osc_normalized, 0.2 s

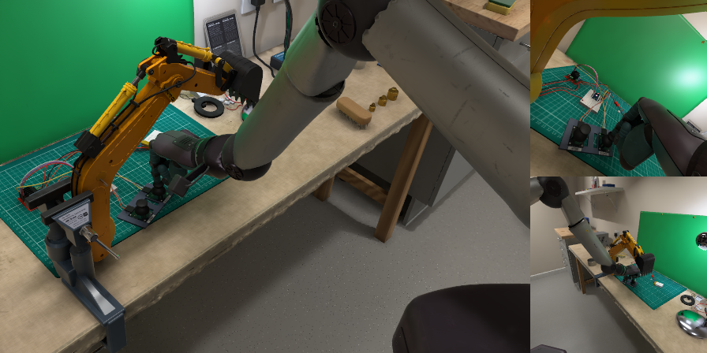R 565 465 52, 24 28 -93, 62 69 37, 0, tips 21 44 80, 17 48 124, 6 43 75, -10 40 66, -22 39 60. Camera -181 370 711, 75 -10 -65, -4 -99 11

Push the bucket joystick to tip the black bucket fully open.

[0.005, 0.005, -0.004, 0.000, 0.000, 0.000, 1.00, 0.000, 0.000, 0.000, 0.000, 0.000, 0.000, 0.000, 0.000, 0.000, 0.000, 0.000, 0.000, 0.000, 0.000, 0.000]
